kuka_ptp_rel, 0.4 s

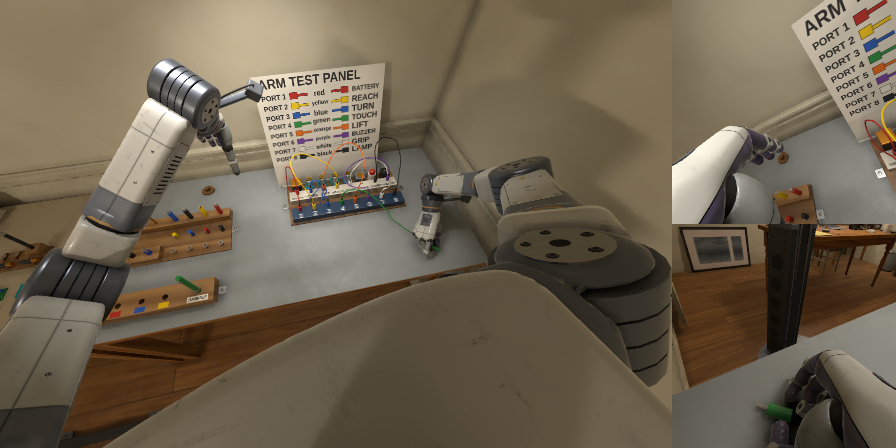R joints 45 56 -95 47 -64 87 58, 280 -510 1, -47 -20 -86, -39 92 0, 11, tips 17 28 106, 17 66 108, 6 43 74, -10 41 65, -21 39 60. L joints 64 7 -53 88 25 -99 53, 625 -13 356, 0 0 -100, -100 0 0, 96, tips 15 12 123, 21 -106 124, 4 -106 125, -13 -107 122, -28 -104 102. Torso joints 842. Base. Camera 112 -32 740, 48 -25 -84, -46 -89 0

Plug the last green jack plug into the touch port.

R: PTP_REL {A1 -0.26, A2 -0.43, A3 0.01, A4 -0.73, A5 0.07, A6 -0.05, A7 -0.36}
R: GRIP(9.5)
R: SET_thumb({thumb_x 0.0, thumb_y 2.6, thumb_z 0.0})
R: SET_index({index_x 0.6, index_y -2.5, index_z -0.1})
L: PTP_REL {A1 0.02, A2 -0.04, A3 -0.01, A4 -0.09, A5 0.00, A6 0.04, A7 -0.02}
